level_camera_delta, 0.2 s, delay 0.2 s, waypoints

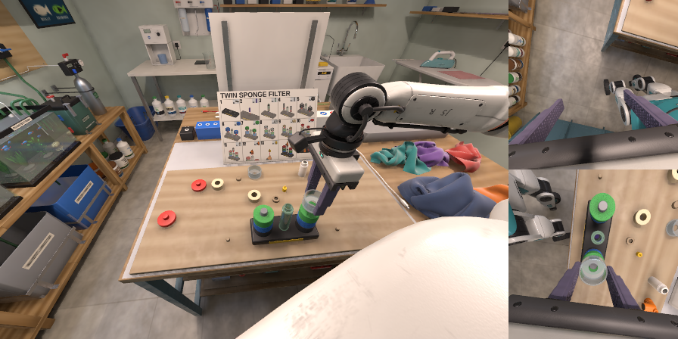R 154 364 263, 0 100 0, -10 0 99, 54. L -371 246 -102, 0 100 0, 88 0 48, 128. Base. Head -29 44. Camera 1375, 0 70 72, 100 0 0

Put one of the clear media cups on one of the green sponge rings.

R499503500500500500490 L500500500500499500500 B500500500
